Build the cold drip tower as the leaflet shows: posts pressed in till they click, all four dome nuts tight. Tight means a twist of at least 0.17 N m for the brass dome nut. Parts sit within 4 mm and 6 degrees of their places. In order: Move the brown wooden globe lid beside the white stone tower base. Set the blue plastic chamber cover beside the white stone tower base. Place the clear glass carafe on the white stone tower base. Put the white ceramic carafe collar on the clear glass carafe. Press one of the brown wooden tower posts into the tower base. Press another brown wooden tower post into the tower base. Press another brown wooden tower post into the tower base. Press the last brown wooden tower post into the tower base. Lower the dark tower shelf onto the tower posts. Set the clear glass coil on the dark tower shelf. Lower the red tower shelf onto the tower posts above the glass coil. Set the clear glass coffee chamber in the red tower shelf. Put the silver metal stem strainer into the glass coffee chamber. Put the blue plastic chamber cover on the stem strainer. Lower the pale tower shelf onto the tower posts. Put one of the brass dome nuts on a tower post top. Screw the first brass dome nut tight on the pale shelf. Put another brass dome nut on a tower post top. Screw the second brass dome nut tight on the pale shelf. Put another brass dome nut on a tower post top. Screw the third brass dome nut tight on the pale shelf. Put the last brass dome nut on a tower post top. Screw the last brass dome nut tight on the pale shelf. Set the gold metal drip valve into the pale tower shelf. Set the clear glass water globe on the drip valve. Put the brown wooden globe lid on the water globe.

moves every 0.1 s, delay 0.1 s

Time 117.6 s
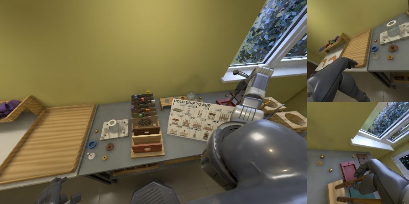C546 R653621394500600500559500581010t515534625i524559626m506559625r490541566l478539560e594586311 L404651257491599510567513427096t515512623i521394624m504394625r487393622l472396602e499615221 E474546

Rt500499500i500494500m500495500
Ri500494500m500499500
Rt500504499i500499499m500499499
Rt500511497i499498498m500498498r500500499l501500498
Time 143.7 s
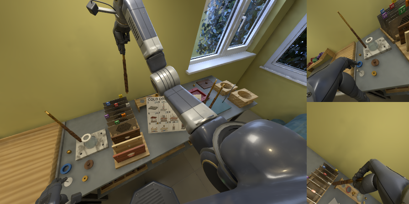C546 R454548384500600500447500585000t515536624i523547625m506556626r490543556l478541551e506553328 L405652257491599510567513427096t515512623i521394624m504394625r487393622l472396602e500615221 E474546

R439500478501491501500t498509497
R440504477501491501500
R442510476501490500500
R448521474501490500500
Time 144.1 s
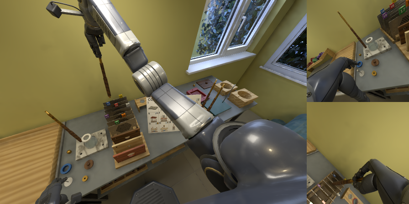C546 R427550374500600500436500577000t515536624i523547625m506556626r490543556l478541551e493544317 L405652257491599510567513427096t515512623i521394624m504394625r487393622l472396602e500615221 E474546

R454532473500491501500
R463543474500491501500
R472550474500491501500
R479555475500491501500
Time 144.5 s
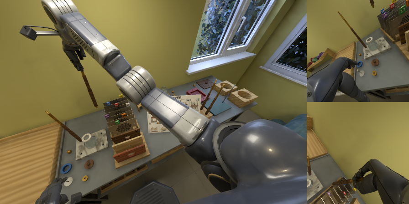C546 R408566363500600500425500567000t515536624i523547625m506556626r490543556l478541551e486556313 L405652257492599510567513427096t515512623i521394624m504394625r487393622l472396602e500615221 E474546

R484556476500491501500
R486556475500491501500
R486555475500491501500
R489551479500493500500
